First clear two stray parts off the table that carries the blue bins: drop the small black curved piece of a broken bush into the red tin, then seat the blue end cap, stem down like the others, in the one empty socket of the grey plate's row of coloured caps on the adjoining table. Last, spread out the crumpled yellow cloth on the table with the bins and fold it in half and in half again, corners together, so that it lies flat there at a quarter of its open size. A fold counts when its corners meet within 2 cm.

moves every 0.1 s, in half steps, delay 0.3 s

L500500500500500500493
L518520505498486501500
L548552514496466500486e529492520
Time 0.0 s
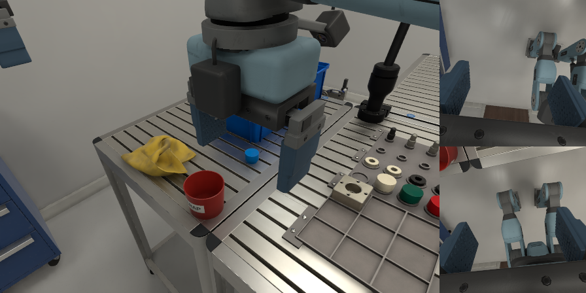C535 R503540303500600500570500429094e563507224 L411526356500600500571500429094e318512342

L568572520494452501500e546502534
L572578523494448501492
L569576522495448498500e550490528
L569572517495448498493e553492529
L570574519495448498500e557494529
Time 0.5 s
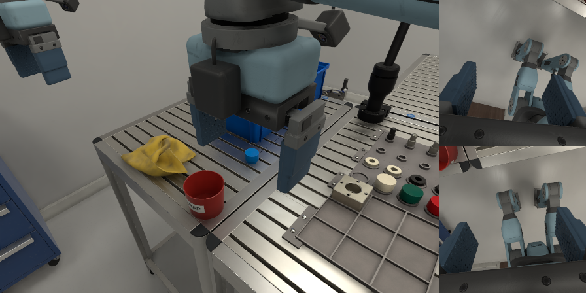C535 R503540303500600500570500429094e563507224 L422537359500600496587499451072e324510346

L571576521495450498493e560502530
L571576521493450499500e566502529
L571574521495448498493e567500527
L571574521495448498500e568500524
L570572519495448498496
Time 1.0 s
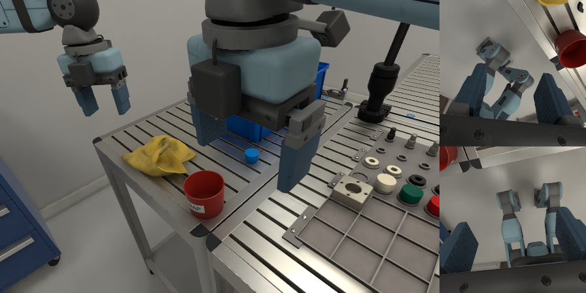C535 R503540303500600500570500429094e563507224 L441558365503600491600497498058e339508354

L568570520496454500500
L568568520496460500496
L568566520497464497500
L566564521497466497497e574512513
L564562520497466499500
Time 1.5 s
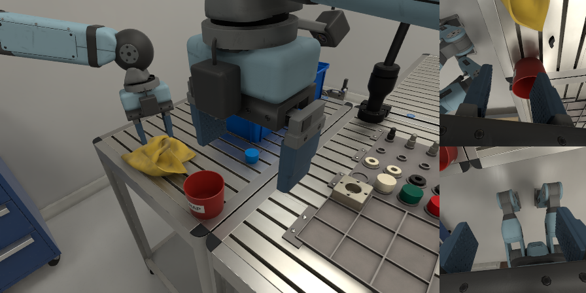C535 R503540303500600500570500429094e563507224 L460578370507599488590499543043e358509361

L564562520497466499500
L548546514497476499500
L520520506
L505502502502498499500
hold
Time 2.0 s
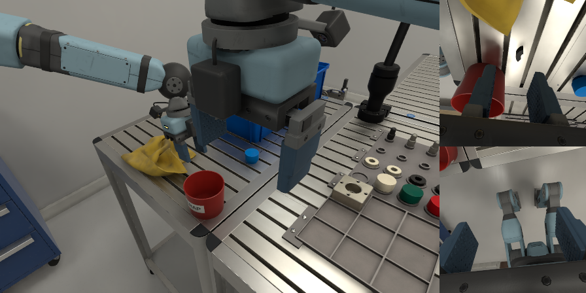C535 R503540303500600500570500429094e563507224 L478596375511598487572501569040e379514365

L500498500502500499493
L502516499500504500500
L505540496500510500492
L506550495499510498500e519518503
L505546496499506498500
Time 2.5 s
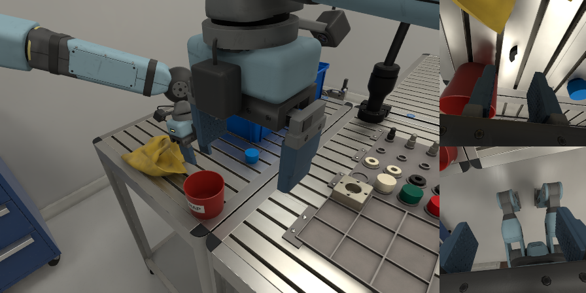C535 R503540303500600500570500429094e563507223 L479597376512599488571500570040e382515365

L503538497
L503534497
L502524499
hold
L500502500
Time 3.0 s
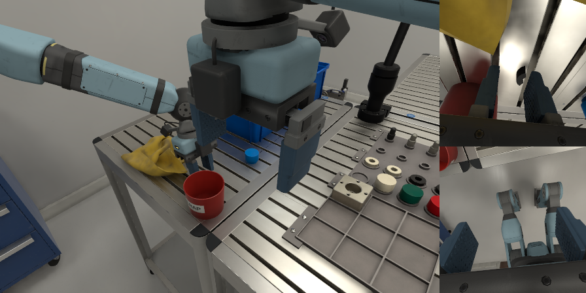C535 R503540303500600500570500429094e563507224 L480609374512598487575500566032e386520366

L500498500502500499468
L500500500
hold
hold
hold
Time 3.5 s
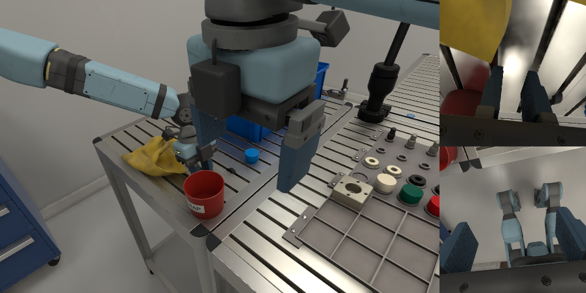C535 R503540303500600500570500429094e563507224 L481611374512598487575499566014e387521366

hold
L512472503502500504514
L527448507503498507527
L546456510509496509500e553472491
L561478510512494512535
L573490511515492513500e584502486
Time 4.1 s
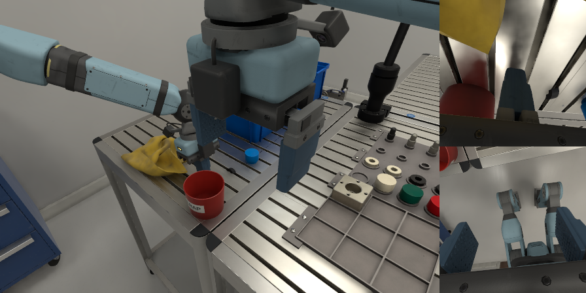C535 R503540303500600500570500429094e563507223 L482607375511599488575500566000e387520366

L571494512514492511500e579516486
L543498507508496507500
L514498502
L500500500
hold
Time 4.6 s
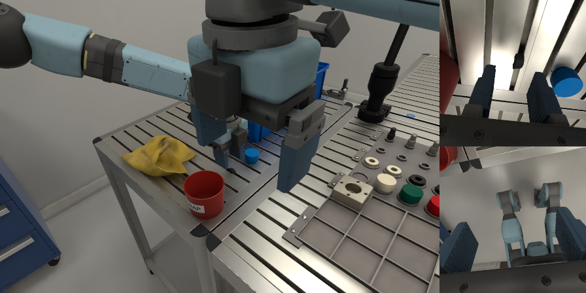C535 R503540303500600500570500429094e563507224 L499602378500600499571500571040e406518363

hold
L500500500
L498508501500500500494
L499524503
L500534504500500500492
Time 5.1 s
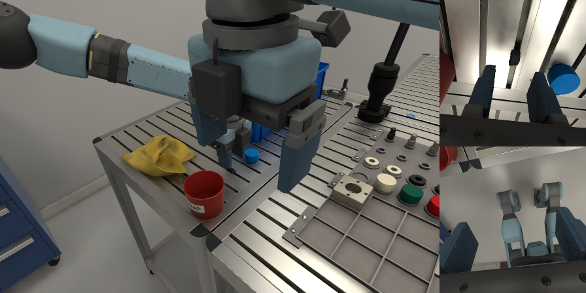C535 R503540303500600500570500429094e563507223 L500602378500600500571500570040e409518362

L500534504
L499530503502500499500
L500526500
L500520500
hold
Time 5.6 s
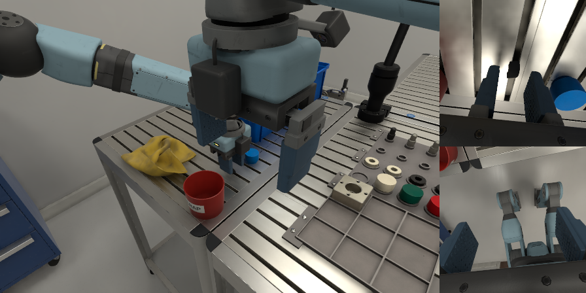C535 R503540303500600500570500429094e563507224 L500610379500600500571500570032e410523362

hold
L499498498500500500468
hold
L500500500
hold
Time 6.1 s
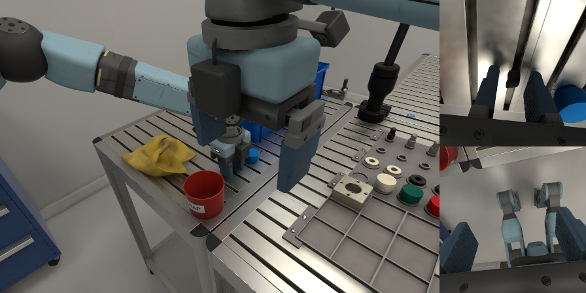C535 R503540303500600500570500429094e563507224 L500612379500600500571500570032e410524362

hold
hold
L498464495e491474500
L493428490e478456501
L490414483499498498500e474450501
L486420473498496501500
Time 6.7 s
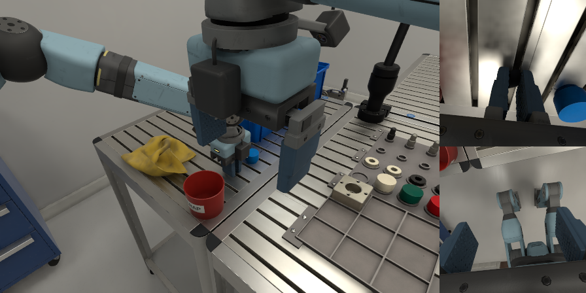C535 R503540303500600500570500429094e563507224 L500612379500600500571500570013e410524363

L477432458498486501500
L466446439498474501500
L459464429500474500500e455458498
L455480426500478500500e462466498
L456498423498480501500e467480500
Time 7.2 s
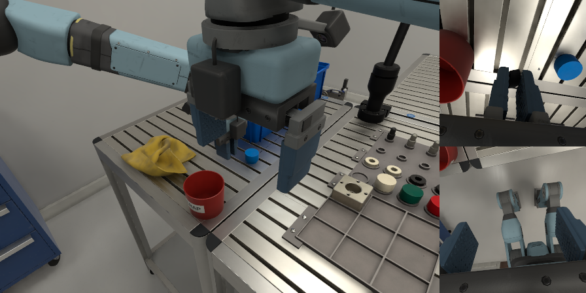C535 R503540303500600500570500429094e563507224 L496592372500600500567500574013e402512363

L460510430498484501500e476490500
L475510459
hold
L501502497
hold
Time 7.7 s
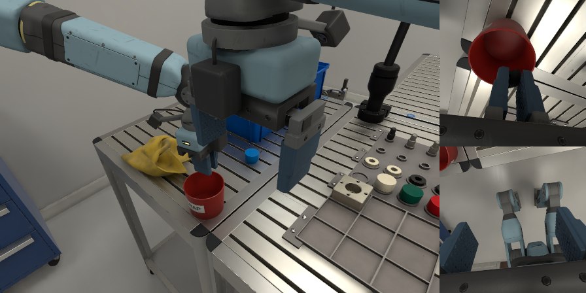C535 R503540303500600500570500429094e563507224 L485587352501600500551499586013e392504362

L500500500
hold
L500512500
L501534502
L502548504
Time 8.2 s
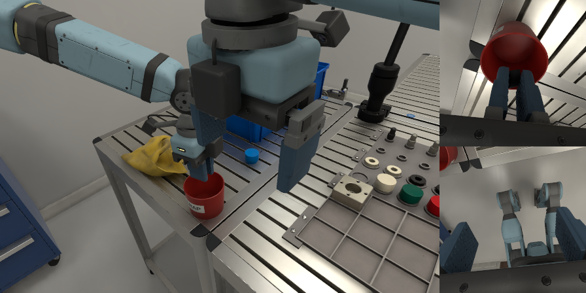C535 R503540303500600500570500429094e563507224 L484588350501600500550500587013e392504362

L502550504
L500548500e514518502
L500546500e516516502
L500536500500500500511
hold
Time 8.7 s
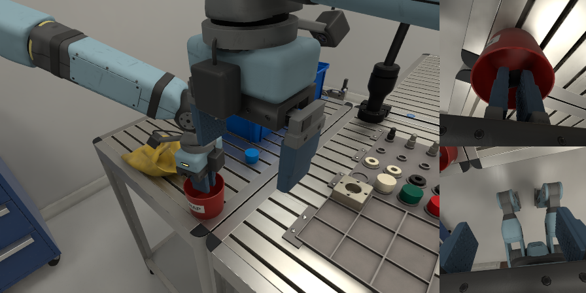C535 R503540303500600500570500429094e563507224 L484600351500600500550500587013e395509363

hold
hold
L500500500
hold
hold
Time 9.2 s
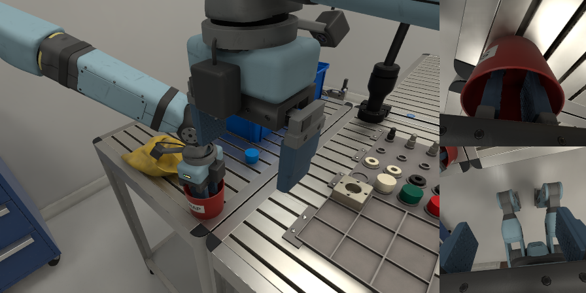C535 R503540303500600500570500429094e563507224 L484604351500600500550500587024e396511364

hold
L500458500
L501420502500498500505
L509418516498496495500e472466495
L522440534493492485516
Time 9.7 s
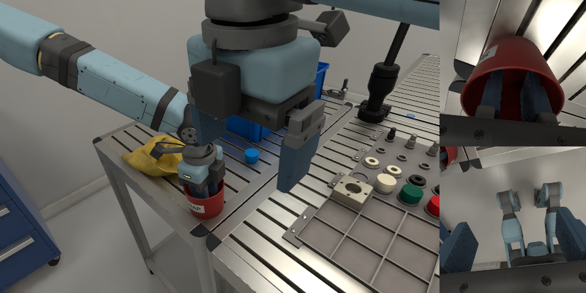C535 R503540303500600500570500429094e563507224 L484601351500600500550500587024e395510363

L539466562488486474500
L550488581484482465510
L555498587483480462500e485546511
L555504587482478460507e489548509
L553516579486480458500
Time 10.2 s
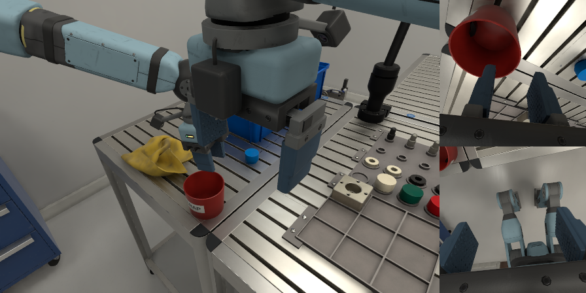C535 R503540303500600500570500429094e563507224 L490587361515599494543499590049e389508363

L547528575487480457507
L544534572489480457500
L541534567491482460500
L527522540495488474500
hold
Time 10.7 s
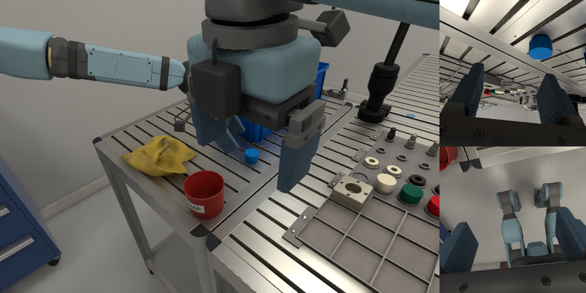C535 R503540303500600500570500429094e563507224 L504590383553584487524500597064e386523366

hold
hold
hold
hold
L500502500
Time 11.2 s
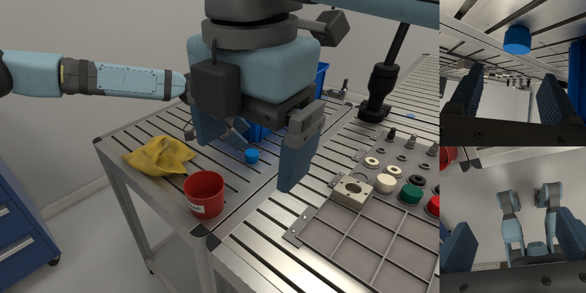C535 R503539303500600500570500429094e563507224 L508594390566574488517500598064e386534367

L500502500
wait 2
L513520499500500500496e520506500
L526538499500500500494e534518498
L528542498e539522498
L524534500
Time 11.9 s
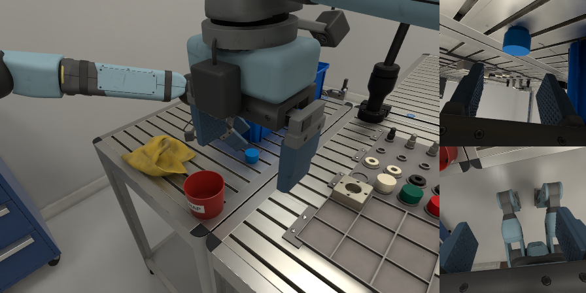C535 R503540303500600500570500429094e563507224 L508594390566574488517500598064e386534367

L521530497500500500500
L518522496
L510514498
hold
hold
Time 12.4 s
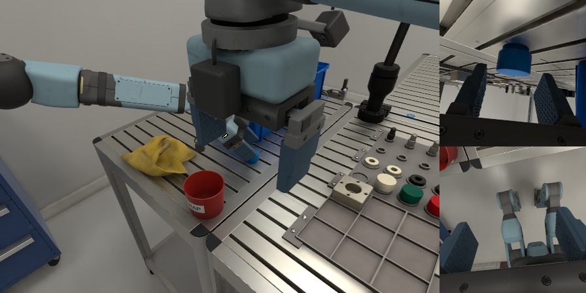C535 R503540303500600500570500429094e563507224 L516605390566574488518500598058e395540366

L500498500500500500468
hold
hold
hold
hold
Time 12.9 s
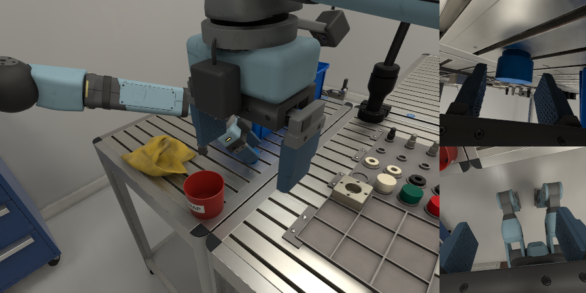C535 R503540303500600500570500429094e563507224 L516606390566574488518500598057e396540366

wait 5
L500498500
hold
hold
hold
L504466498
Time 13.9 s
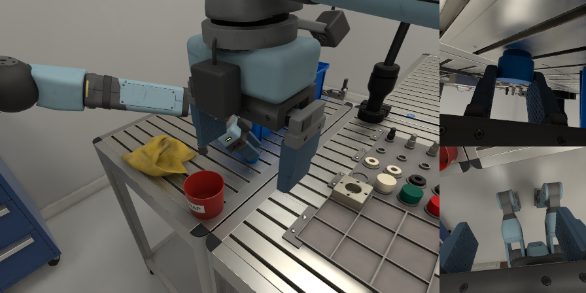C535 R503540303500600500570500429094e563507224 L516605390566574488518500598038e396540366

L511436495
L535438486500498500500
L562460476500496500500e551474492
L583478471500494500500e574478484
L593486467502494499500e585482479
L594490464502494499500
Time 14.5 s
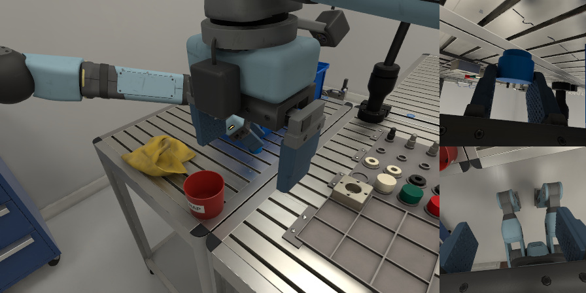C535 R503539302500600500570500429094e563507224 L522594387566574489517500599038e401534365

L593492467500492500500
L586502468500494500500
L579510471502496499500
L574516473502494499500
L572520474e575520457
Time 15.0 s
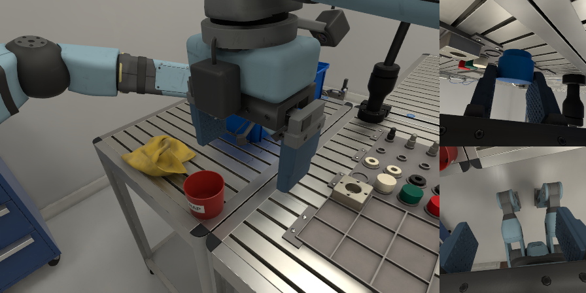C535 R503539303500600500570500429094e563507224 L545591380566575492511500599038e420532360

L572520474499496498500e573522452
L568518476500494500500
L541512484
hold
hold
